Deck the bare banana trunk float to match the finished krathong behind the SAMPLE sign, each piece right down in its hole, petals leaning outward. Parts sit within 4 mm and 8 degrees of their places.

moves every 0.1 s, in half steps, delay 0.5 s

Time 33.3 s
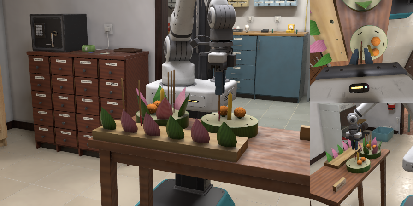C514 R551563548504600502541496591017e536454625

R481436499
R454448501500500500505
R423464499
R399478498
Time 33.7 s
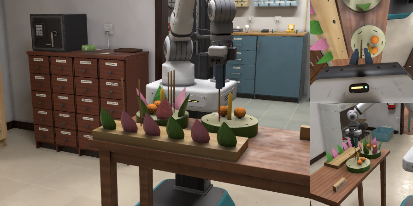C514 R551554548504600502541496591017e536451629

R389490499500502500500
R387500499
R387506499499502502500
R387510497
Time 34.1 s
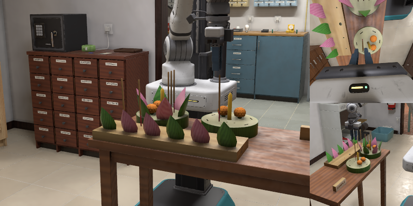C514 R544542548504600502541496591018e531448633

R387514497
R393516496
R407518496
R432522497
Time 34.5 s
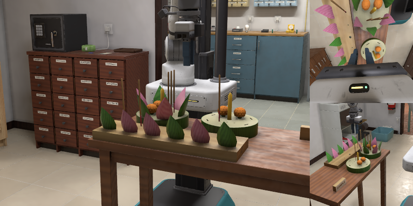C514 R520540547505600502542496591022e523448634

R464526498
R487520499
R498508501
R500502500
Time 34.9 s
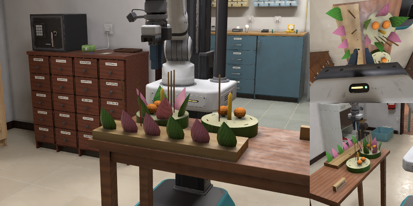C514 R496543547504600501543497590022e515450631

hold
hold
R496522499499502498500
R494546500499502496500
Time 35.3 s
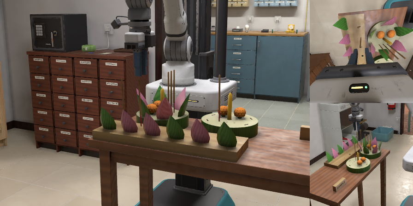C514 R489548546504600502542497590022e512452629

R496564499
R501564502
R501554502
R501540502
